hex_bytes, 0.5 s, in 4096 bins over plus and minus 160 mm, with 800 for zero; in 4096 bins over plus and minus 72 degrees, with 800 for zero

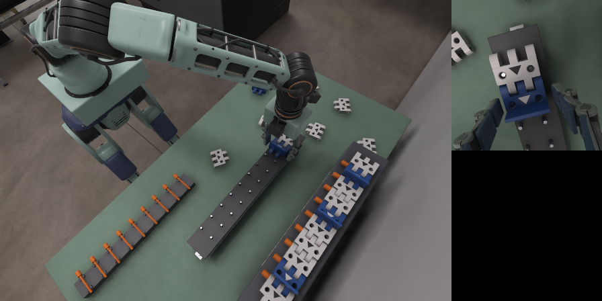R 110 624 336, 0 100 0, 75 0 -66, 72. Base. Camera 708, -7 88 47, 100 8 0

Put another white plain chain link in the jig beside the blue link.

7EE7725C98008008007A6800800800
